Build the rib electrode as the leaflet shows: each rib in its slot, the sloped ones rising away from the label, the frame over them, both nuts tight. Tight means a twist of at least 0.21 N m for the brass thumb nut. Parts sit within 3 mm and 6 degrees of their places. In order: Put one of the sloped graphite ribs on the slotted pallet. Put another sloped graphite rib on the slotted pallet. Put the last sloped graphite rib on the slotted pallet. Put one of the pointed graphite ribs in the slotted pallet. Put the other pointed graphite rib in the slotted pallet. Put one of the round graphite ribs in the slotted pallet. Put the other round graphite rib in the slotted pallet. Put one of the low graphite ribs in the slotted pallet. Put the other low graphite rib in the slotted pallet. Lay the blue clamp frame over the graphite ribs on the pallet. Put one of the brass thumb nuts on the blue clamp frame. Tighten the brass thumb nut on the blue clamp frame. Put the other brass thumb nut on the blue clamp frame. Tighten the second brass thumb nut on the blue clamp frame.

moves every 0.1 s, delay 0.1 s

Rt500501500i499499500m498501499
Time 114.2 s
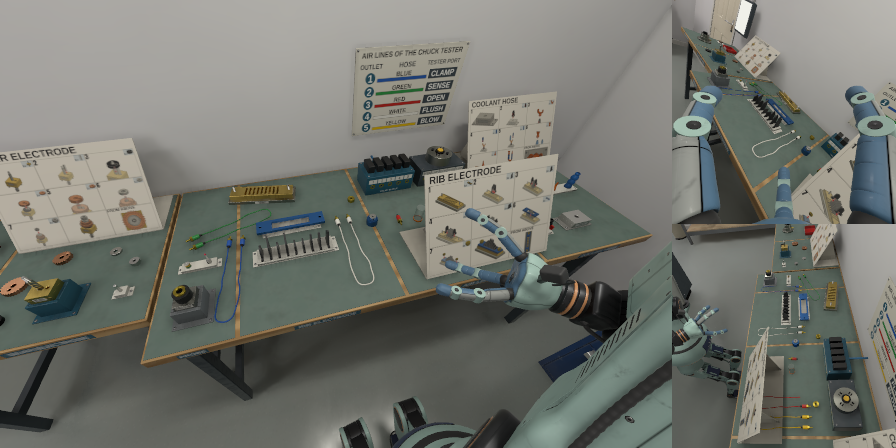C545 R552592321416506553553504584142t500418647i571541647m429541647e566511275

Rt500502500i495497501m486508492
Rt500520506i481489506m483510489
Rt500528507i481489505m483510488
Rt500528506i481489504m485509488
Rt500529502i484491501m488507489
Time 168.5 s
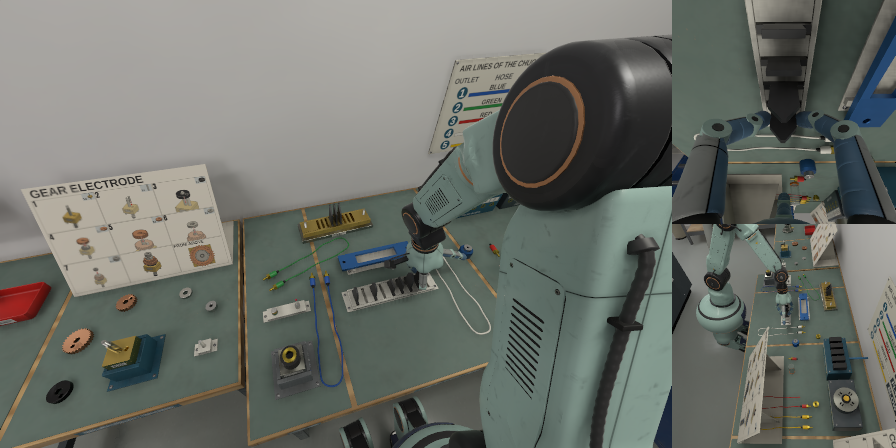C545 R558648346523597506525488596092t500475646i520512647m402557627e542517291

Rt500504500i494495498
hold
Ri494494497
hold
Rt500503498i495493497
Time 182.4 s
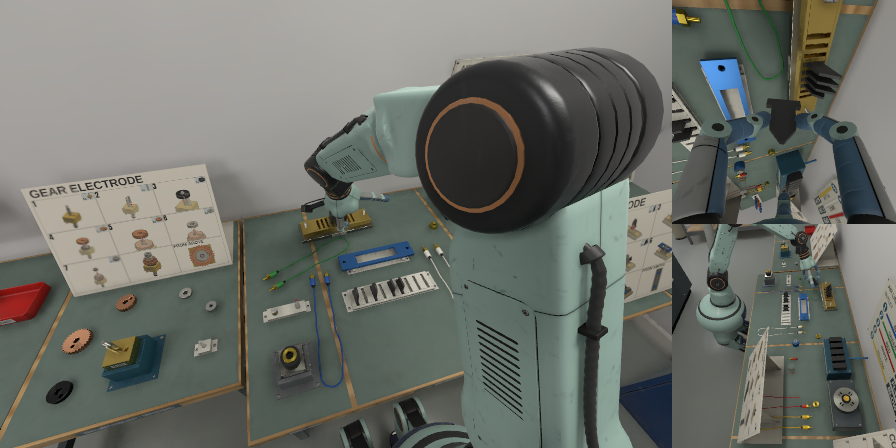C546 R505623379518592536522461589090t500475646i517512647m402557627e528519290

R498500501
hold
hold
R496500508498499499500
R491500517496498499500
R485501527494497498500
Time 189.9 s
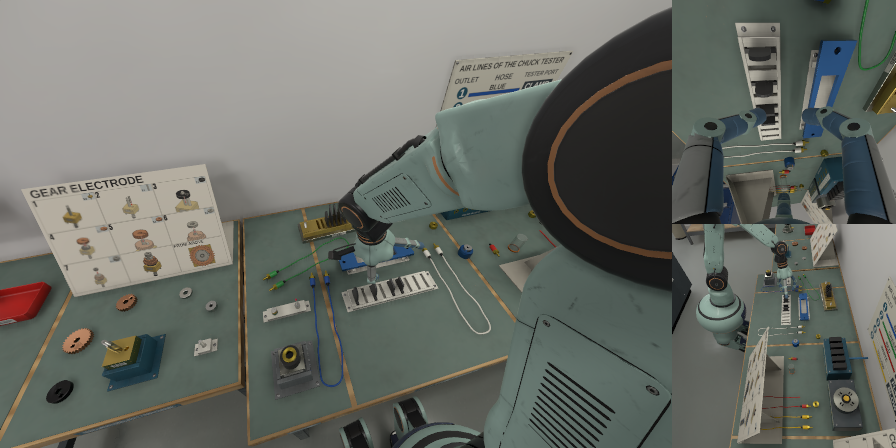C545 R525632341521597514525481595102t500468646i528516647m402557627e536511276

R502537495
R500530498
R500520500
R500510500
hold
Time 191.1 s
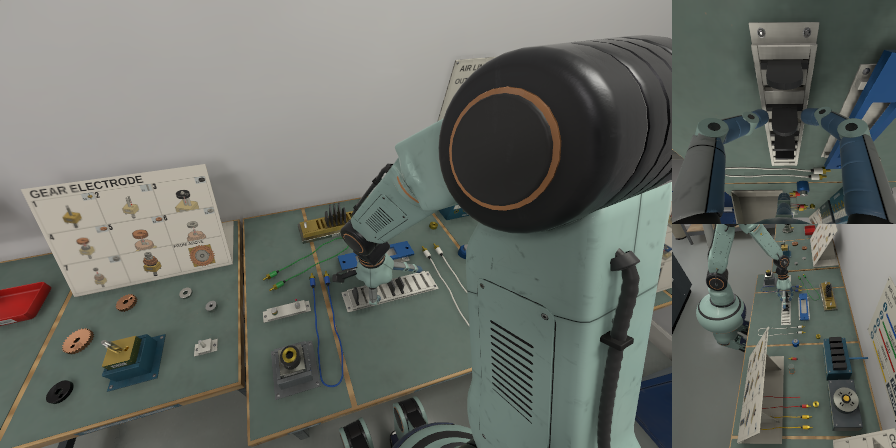C545 R526650337523597506525488596098t500473646i526515647m402557627e531517289

Ri495497499
hold
hold
Ri496498500
Rt500502500i496497500
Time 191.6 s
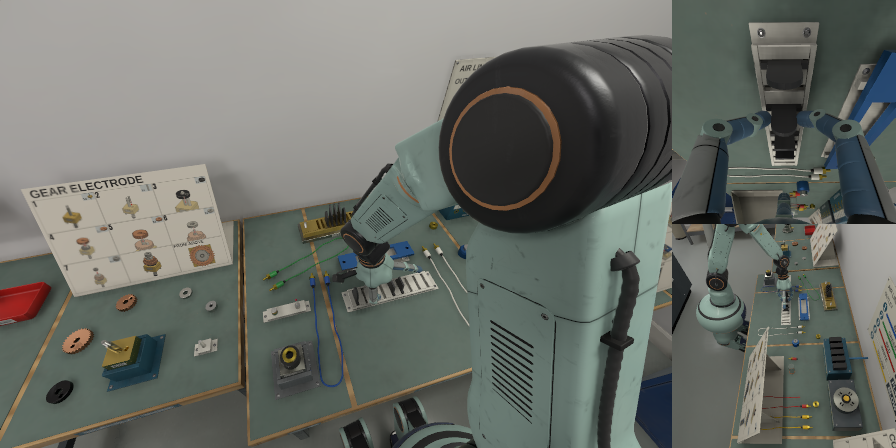C545 R526649337523597506525488596093t500475647i521512647m402557627e531517289

hold
Rt500503499i496496498
hold
Rt500505498i495495497
Rt500507498i494494497
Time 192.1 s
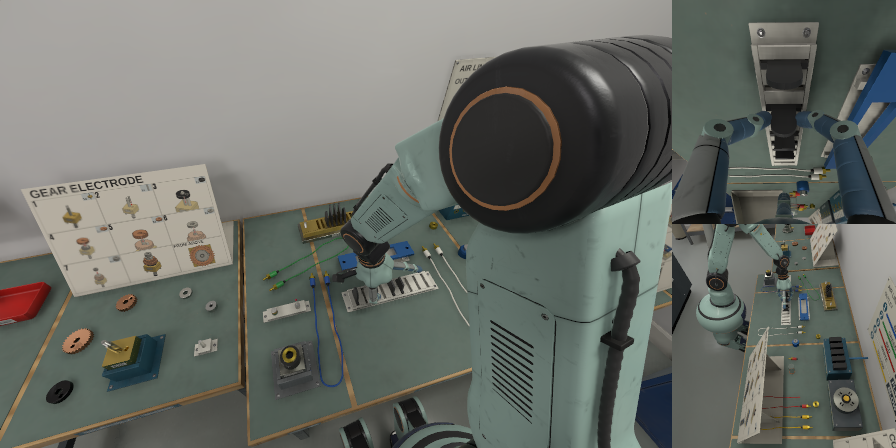C545 R526649337523597506525488596091t500476647i520512647m402557627e531517288

Rt500508498
Rt500507499
Ri495493497
Ri496492497
hold
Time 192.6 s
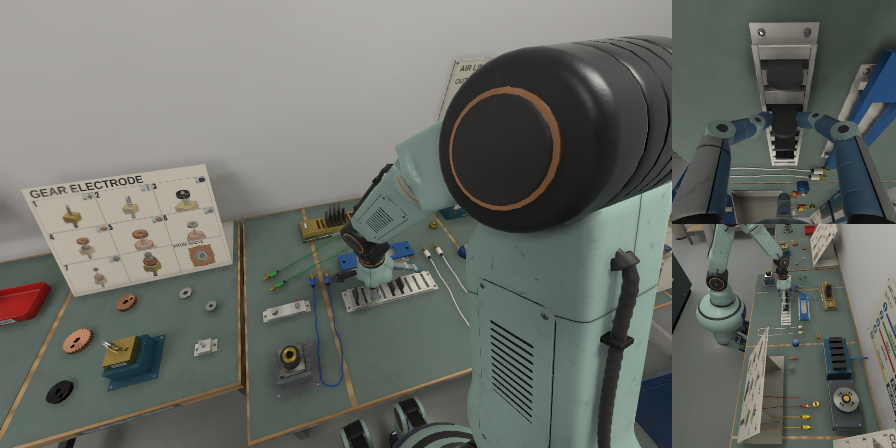C545 R526649337523597506525488596090t500477647i519512647m402557627e531517289

hold
hold
hold
R500494500
R500487500
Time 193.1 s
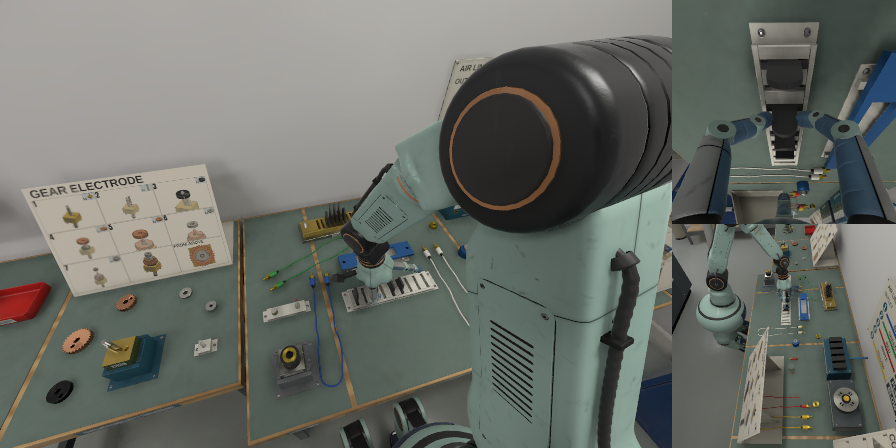C545 R527649337523597506525488596090t500477647i520512647m402557627e532517288

R500479500
R500472501
R500465501
R500461503501500499500
R499465508507500501500
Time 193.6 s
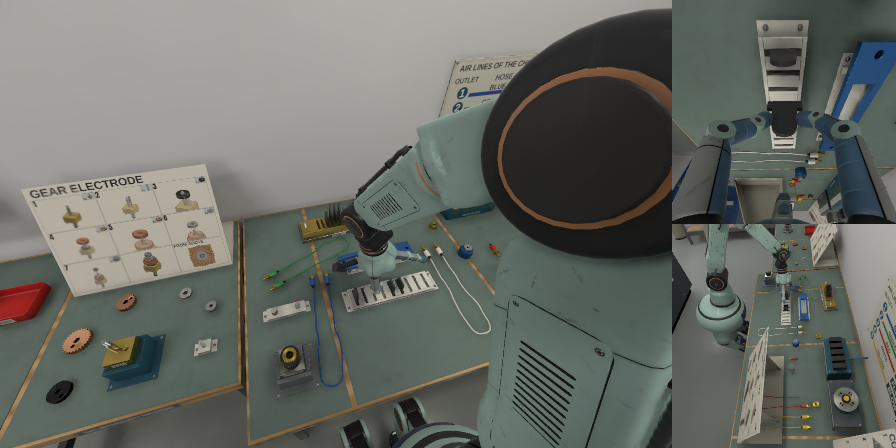C546 R526634337523597507525488596090t500477647i520512647m402557627e536511276

R499474516515499502500
R499484526520499502500
R496492535523499503500
R495498541521499503500
R495500544517499502500
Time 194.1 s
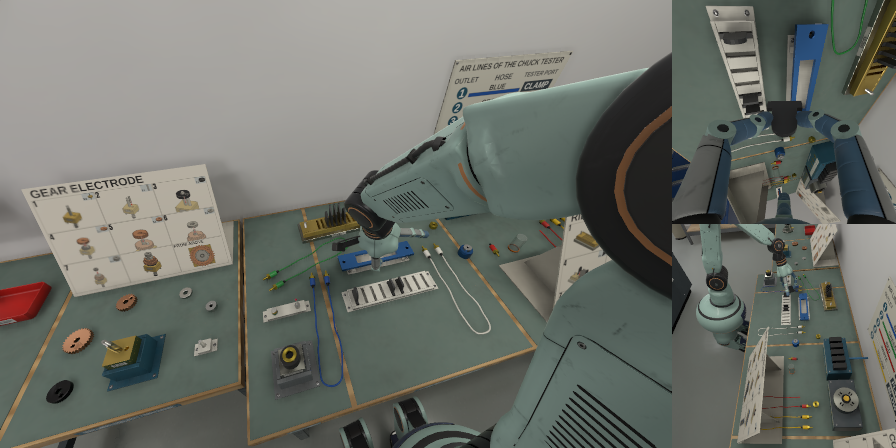C545 R525624352519591537525459588091t500477647i520512647m402557627e539509271

R495501547509499500500
R495501549500499498500
R495501548494499497500
R496500543492499497500
R497500533493499497500
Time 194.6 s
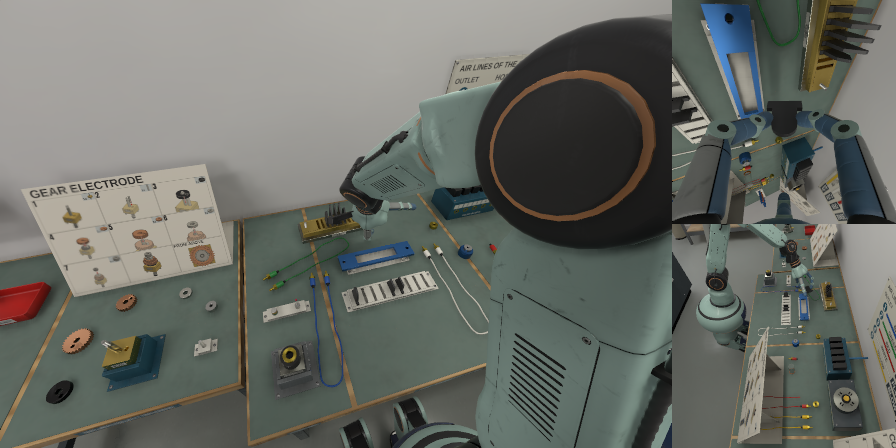C546 R523624375519588543523454585091t500477647i520512647m402557627e534515285

R498500521496499498500
R499500510
hold
hold
R500500500
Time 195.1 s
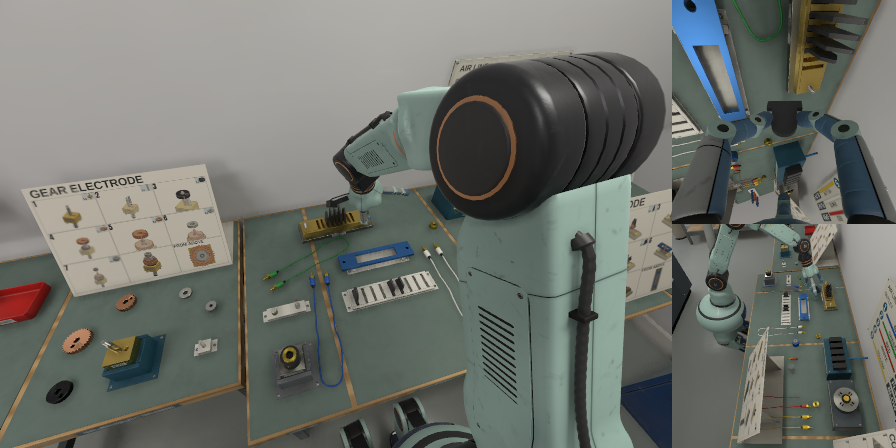C545 R522624385522591536521459589091t500477647i520512647m402557627e532520294

R499500501
R496500508498500500500
R491500516496501500500
R486500527493501499500
R482500533492501499500
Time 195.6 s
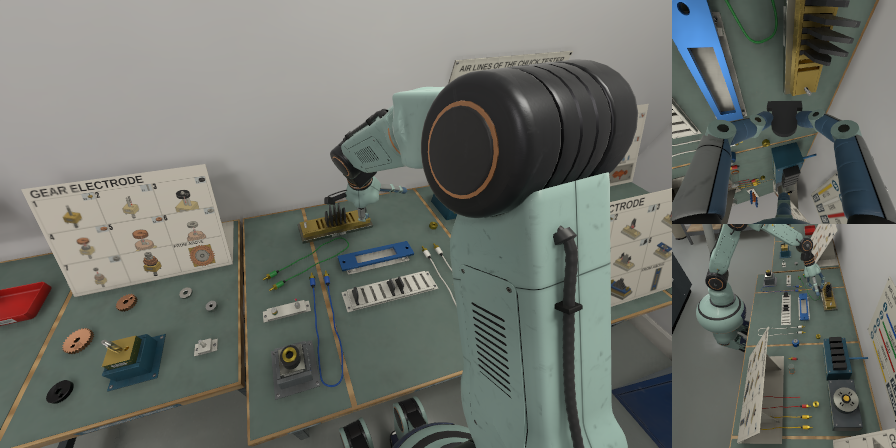C545 R520624389522592534521462590091t500477647i520512647m402557627e530523297

R481503532492501499500
R484506528494501499500
R489514520496501500500
R493523512497500500500
R497529506499500500500
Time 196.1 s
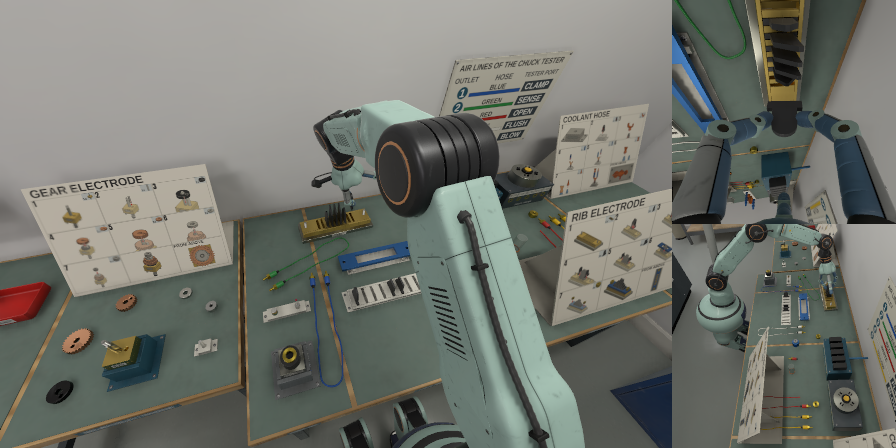C546 R511629404524595520523475594091t500477647i520512647m402557627e523542316

R499529502
R500523500
R501515499
hold
R500502500
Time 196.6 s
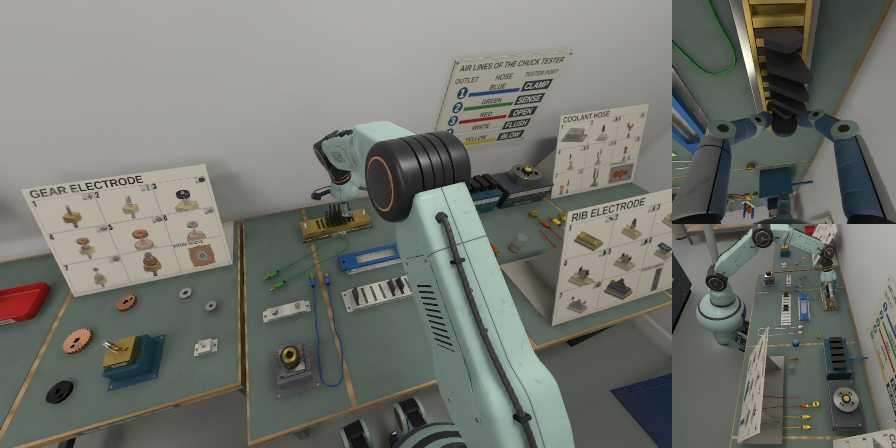C546 R510640405524595519523475594091t500477647i520512647m402557627e522546318

hold
hold
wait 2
R499501500
R499503500
R500504500
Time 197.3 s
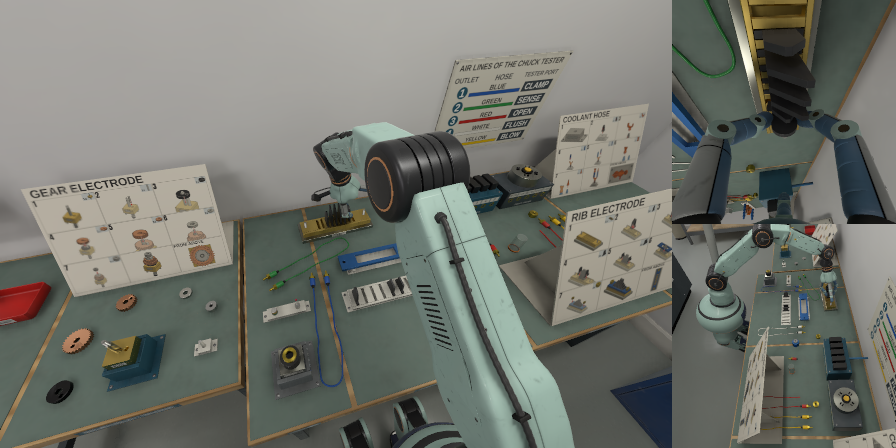C545 R510641405524595520523475594091t500477647i520512647m402557627e522546319

R500504499
R500503499499500500500
R500502499497500499500
R501501499497500499500
R500502501496500499500
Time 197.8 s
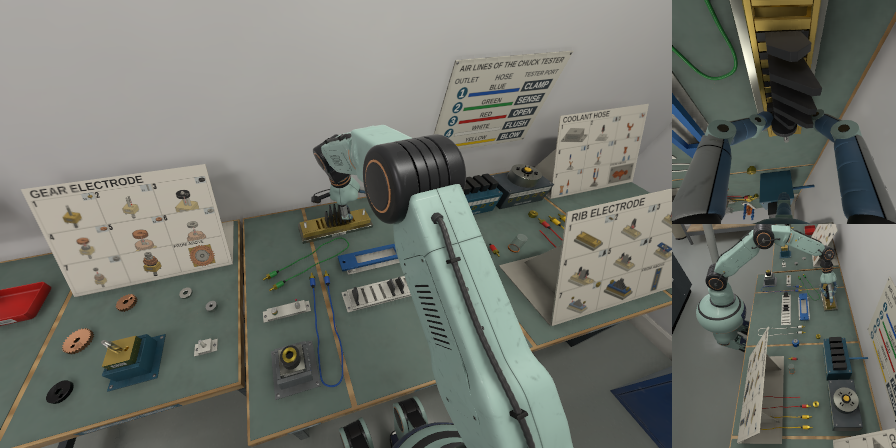C545 R510643405524595517522477595091t500477647i520512647m402557627e522547319

R500503502494500498500
R499504503493500498500
R499505503494500498500
R500505502
R500505501499500499500
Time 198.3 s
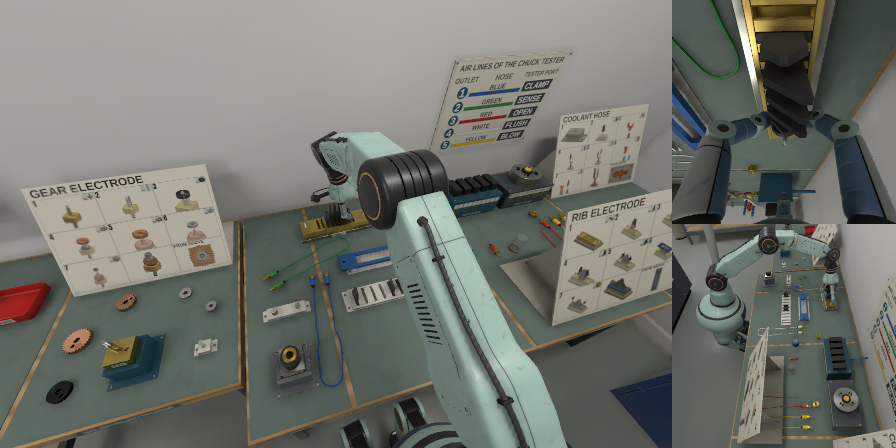C546 R510645406527596507522486597090t500477647i520512647m402557627e520555324

R500503501
hold
R500501500
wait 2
Rt500496499i503502499
hold
